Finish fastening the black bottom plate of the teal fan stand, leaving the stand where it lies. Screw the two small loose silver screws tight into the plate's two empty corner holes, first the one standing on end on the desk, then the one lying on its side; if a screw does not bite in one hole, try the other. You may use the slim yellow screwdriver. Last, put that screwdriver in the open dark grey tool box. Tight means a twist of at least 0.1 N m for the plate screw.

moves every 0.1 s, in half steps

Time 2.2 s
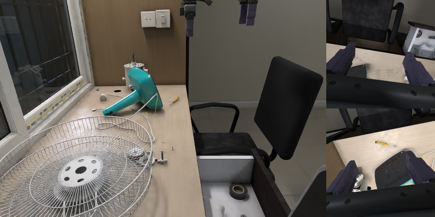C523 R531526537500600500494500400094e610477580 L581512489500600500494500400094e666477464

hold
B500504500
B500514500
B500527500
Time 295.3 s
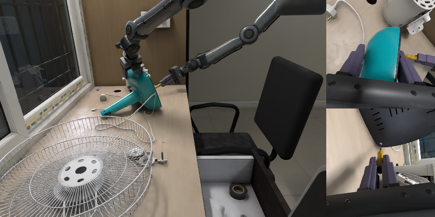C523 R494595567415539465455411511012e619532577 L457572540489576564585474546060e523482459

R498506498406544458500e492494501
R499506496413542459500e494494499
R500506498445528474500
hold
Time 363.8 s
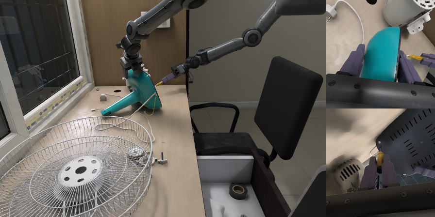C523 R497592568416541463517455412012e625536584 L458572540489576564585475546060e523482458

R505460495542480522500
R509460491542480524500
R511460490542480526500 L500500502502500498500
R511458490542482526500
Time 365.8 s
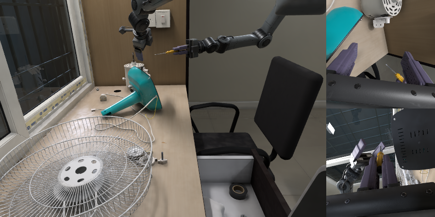C523 R513547555406505465504600504012e649540607 L478543540502569572539433563086e528474436

R514496488547500527500 L567472502506470471500
R513498490546500525500 L567478504506468475500
R511500492546500523500 L571484503506466477500
R509498493548500523500 L573490501505464481500
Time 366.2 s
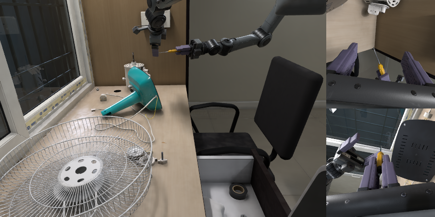C523 R516546552406499466485591539012e649539610 L493538540497566575508425566086e534475425

R505500495548502523500 L573496501504462485500
R504500497548502521500 L571500503504462489500
R504500497545502517500 L569504501503462493500e515498477
R502498500528502510500 L555504500502468498500
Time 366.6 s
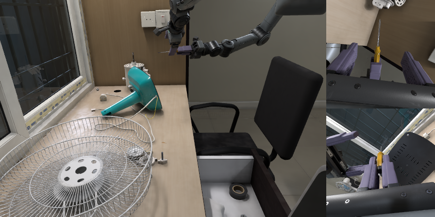C523 R517546552406496466473567569012e648537612 L509538541480565573482424563086e538475418

L536502498502478500500
L520502499500488500500
L506500501500496500500
L500500502
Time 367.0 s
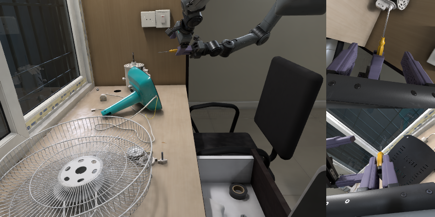C523 R517546552406496466472564571012e648537613 L514538541472565571476424560086e539476417

hold
hold
hold
R498500498
R496500499
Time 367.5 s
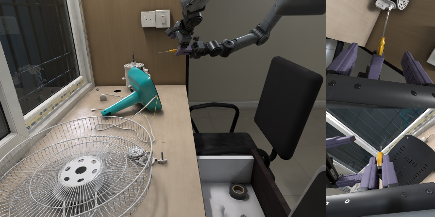C523 R517546551406496466472565571012e647537613 L514538541472564571476424560086e539476417

R496498499
hold
hold
L500500500500500500460
L497504505500500500460
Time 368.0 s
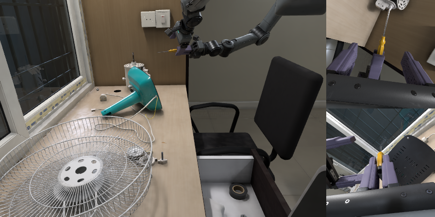C523 R517546551406496466472565571012e647537612 L514538541472564571476424560086e539476417

L494510513500500500460
L491518522
L490522526
L490522526500500500460
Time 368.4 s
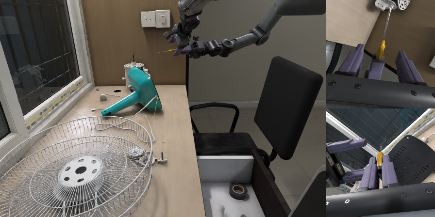C523 R517546551406496467472565571012e647537612 L512542546472564571476424560056e536478422

L492520524500500500472
L493516519
L494512513
L495508509
